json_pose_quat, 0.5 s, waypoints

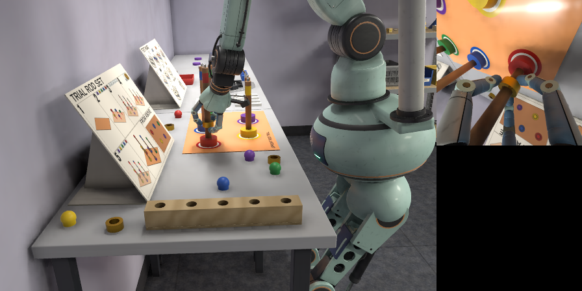R 390 -89 71, 27 -47 -84, 54 80 -28, 31, tips 0 -24 146, 19 11 146, -21 12 146. Base. Camera 347 1066 433, 1 -94 -35, -100 0 -4
{"arm": {"position": [0.390, -0.089, 0.071], "rotation": [0.198, 0.245, 0.927, -0.204], "gripper": 0.031, "thumb": [0.000, -0.024, 0.146], "index": [0.019, 0.011, 0.146], "middle": [-0.021, 0.012, 0.146]}, "base": [0.000, 0.000, 0.000]}

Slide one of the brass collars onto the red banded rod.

{"arm": {"position": [0.390, -0.089, 0.046], "rotation": [0.199, 0.245, 0.927, -0.203], "gripper": 0.027, "thumb": [0.000, -0.022, 0.145], "index": [0.018, 0.011, 0.145], "middle": [-0.019, 0.010, 0.145]}}
